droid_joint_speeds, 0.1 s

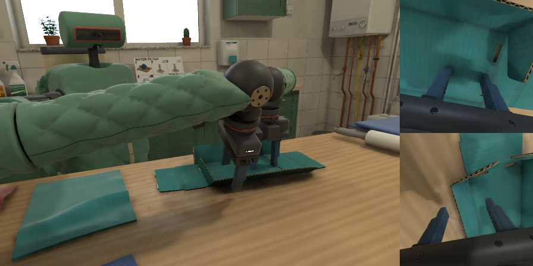R joints 96 30 -84 96 -64 95 -171, 731 -8 48, -31 17 -94, -81 46 35, 64. L joints 99 44 -89 111 -82 94 -142, 719 144 15, 0 0 -100, 50 87 0, 51. Torso joints 454. Base. Camera 1061 -416 295, -69 66 -29, 70 72 -3

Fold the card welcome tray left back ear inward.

[-0.06, -0.02, 0.01, 0.01, 0.07, -0.02, 0.04, 0.41, -0.02, 0.00, -0.01, -0.01, -0.01, -0.01, -0.01, 0.54, -0.001, 0.000, 0.000, -0.01]
